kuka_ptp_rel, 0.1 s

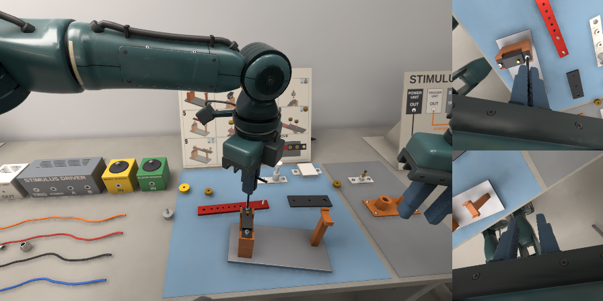R joints 115 85 -88 135 -69 107 75, 278 -318 1040, -1 0 -100, -36 -93 1, 26. L joints 113 1 -99 90 113 -82 134, 381 -80 1014, 0 0 -100, 75 -66 0, 3. Torso joints 360. Base. Head -6 37. Camera 116 -9 1302, 79 -8 -60, -10 -100 0

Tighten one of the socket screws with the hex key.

L: PTP_REL {A1 -0.17, A2 0.00, A3 -0.15, A4 0.31, A5 -0.20, A6 0.27, A7 0.25}
L: GRIP(0.0)
